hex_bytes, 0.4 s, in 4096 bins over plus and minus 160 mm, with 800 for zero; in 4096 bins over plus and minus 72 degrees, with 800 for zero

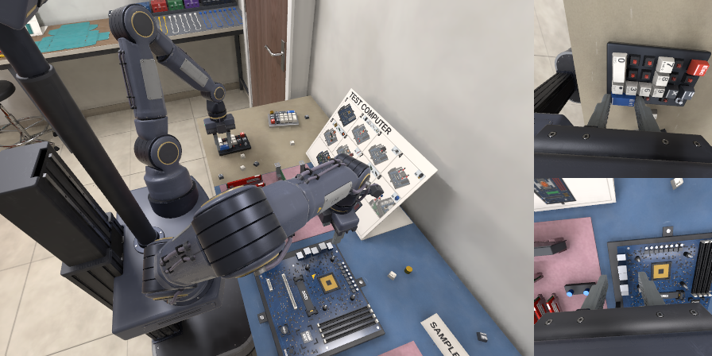R 156 638 384, 0 100 0, 31 0 -95, 47. L -191 730 840, 6 98 -18, 95 0 31, 37. Base. Camera 770, -2 74 67, 100 2 0

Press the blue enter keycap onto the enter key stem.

8008008008008008009368007FF8008007FF7F9915800800800
